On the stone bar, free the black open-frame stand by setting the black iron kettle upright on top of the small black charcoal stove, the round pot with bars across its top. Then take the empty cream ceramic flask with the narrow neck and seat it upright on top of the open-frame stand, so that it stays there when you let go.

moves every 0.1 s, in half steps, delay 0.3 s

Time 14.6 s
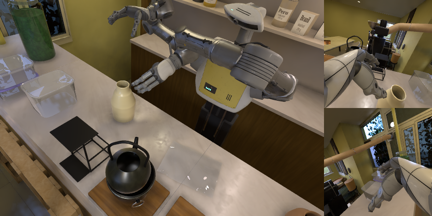C543 R466589475453552429412471537104t509490633i525612635m507613635r489613631e500617571 L492620417424564511524513596087t510501634i525398636m507398635r488397631e574564365

L490512503506506500500t499506499i500494499m500493500r500493500
L498504502i500495499
hold
hold
Lt500501500
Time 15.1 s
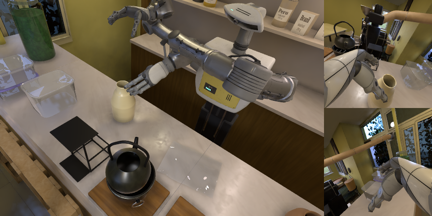C543 R466589475453552429412471537104t509490633i525612635m507613635r489613631e500617571 L487626422427564525533501594103t509508634i525390635m507389635r488388631e570573362

hold
hold
L502500498
L500500498
L500500498
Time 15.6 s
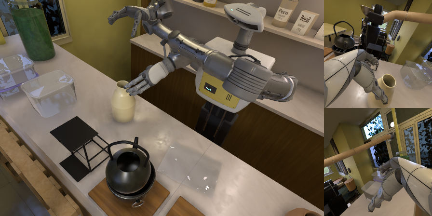C543 R466589475453552429412471537104t509490633i525612635m507613635r489613631e500617571 L487626422427564525533501594104t509510633i525388635m507388635r488387631e570573362

hold
hold
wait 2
Lr500516501
Lr499546491
Lr500566460
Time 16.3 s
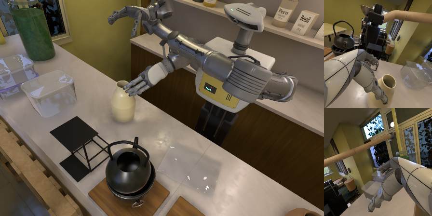C543 R466589475453552429412471537104t509490633i525612635m507613635r489613631e500617571 L486626422427564525533501594104t509510633i525388635m507388635r488387631e570573362

Lr501550443
Lr502521452
hold
hold
L500504504t500499500i500501500m500501500r500500498
